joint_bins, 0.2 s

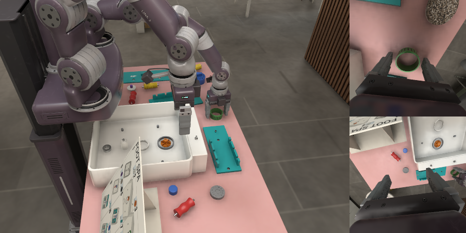R joints 24 -6 30 114 0 41 -24, 325 -306 1113, 1 0 -100, 0 100 0, 94. L joints -15 78 14 53 1 35 -71, 544 58 798, 0 -1 -100, 100 9 0, 78. Torso joints 805. Base. Camera 230 -895 1637, 10 75 -66, 99 -13 0

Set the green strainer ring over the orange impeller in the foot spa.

128 128 128 128 128 128 128 255 128 128 128 128 128 129 128 203 128 128 128 128
